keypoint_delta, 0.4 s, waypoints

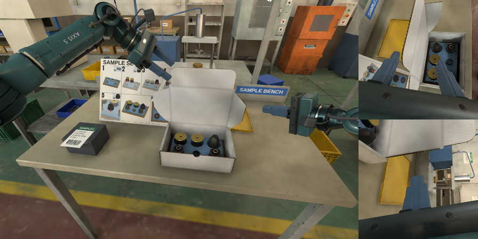R 284 280 448, -59 30 75, -19 -95 23, 0. L -34 175 523, 74 66 14, -11 33 -94, 62. Base. Head 7 36. Camera 489, 0 58 81, 100 0 0

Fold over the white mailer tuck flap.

R500500500501505499499496501 L517515505500501496501497506 B500500500
